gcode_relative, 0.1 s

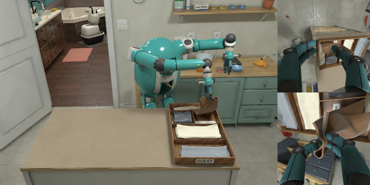R 590 73 1000, 34 -4 -94, -85 40 -33, 0, tips 0 -8 144, 12 8 145, -12 7 145. L 474 309 1101, 24 -13 -96, 86 -43 27, 39, tips 0 28 146, 12 -27 147, -12 -27 147. Base. Camera 1770 -912 1878, -81 33 -48, 39 92 -3

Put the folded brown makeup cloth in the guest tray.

T1 G91 G1 X3.1 Y-1.7 Z-3.3 A-0.2 B-0.4 C0.0 S0.0
T2 G91 G1 X0.0 Y0.0 Z0.0 A0.0 B0.0 C0.0 S38.8
